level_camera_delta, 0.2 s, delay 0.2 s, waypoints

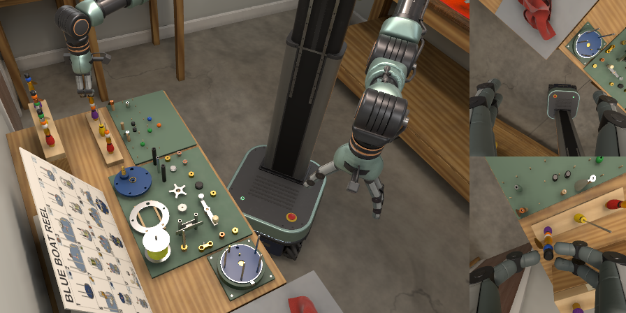R -386 873 1010, 0 100 0, 15 0 -99, 17, tips 0 -18 130, 12 16 130, -12 16 131. L 277 696 518, 0 100 0, -92 0 39, 126, tips 0 75 145, 12 -74 147, -12 -74 147. Base. Camera 1007, 6 75 66, 100 -7 0

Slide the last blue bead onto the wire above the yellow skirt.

R500500500500501500501t500499500i500501500m500500500 L501500500500500500500 B500500500
